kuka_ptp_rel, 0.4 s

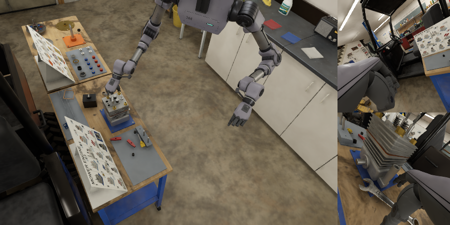R joints -14 20 84 21 -30 3, 389 -412 28, 7 3 -100, 99 -7 7, 96, tips 15 -12 123, 26 105 124, 5 106 125, -11 40 66, -27 37 60. L joints -24 41 123 23 -36 23, 436 359 270, 32 -14 -94, -94 9 -34, 0, tips 21 -44 80, 20 -47 125, 5 -44 74, -11 -40 66, -27 -37 60. Torso joints 671. Base. Camera 1263 269 1256, -59 -19 -78, -41 91 9

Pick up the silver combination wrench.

R: PTP_REL {A1 -0.02, A2 -0.72, A3 -0.65, A4 -2.53, A5 0.62, A6 2.66}
R: GRIP(77.6)
R: SET_thumb({thumb_x -0.1, thumb_y 12.7, thumb_z 1.7})
R: SET_index({index_x -1.7, index_y -16.2, index_z 0.6})
R: SET_middle({middle_x 0.0, middle_y -13.8, middle_z 0.0})
